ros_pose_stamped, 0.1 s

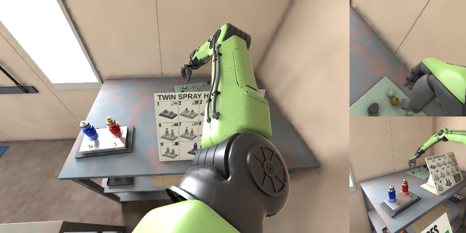R 495 -688 923, 2 -2 -100, 88 -48 2, 29, tips 15 25 124, 23 69 126, 6 69 125, -10 40 66. Base. Head -52 50. Camera 97 -61 1433, 39 -51 -77, -79 -61 0
pose: {position: {x: 0.4945, y: -0.6878, z: 0.9234}, orientation: {x: 0.861, y: 0.509, z: 0.003, w: 0.012}}
gripper: {position: 0.0292}
thumb: {thumb_x: 0.0153, thumb_y: 0.0248, thumb_z: 0.1243}
index: {index_x: 0.0233, index_y: 0.0687, index_z: 0.1255}
middle: {middle_x: 0.0063, middle_y: 0.0694, middle_z: 0.1254}
ring: {ring_x: -0.0099, ring_y: 0.0403, ring_z: 0.0660}
base: {forward: 0.0000, left: 0.0000, turn_left: 0.000}
head: {pan: -0.909, tilt: 0.873}

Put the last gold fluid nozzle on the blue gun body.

pose: {position: {x: 0.4951, y: -0.6884, z: 0.9070}, orientation: {x: 0.859, y: 0.511, z: 0.006, w: 0.010}}
gripper: {position: 0.0289}
thumb: {thumb_x: 0.0154, thumb_y: 0.0246, thumb_z: 0.1243}
index: {index_x: 0.0233, index_y: 0.0687, index_z: 0.1256}
middle: {middle_x: 0.0062, middle_y: 0.0689, middle_z: 0.1247}
ring: {ring_x: -0.0099, ring_y: 0.0402, ring_z: 0.0665}
base: {forward: 0.0001, left: 0.0000, turn_left: 0.000}
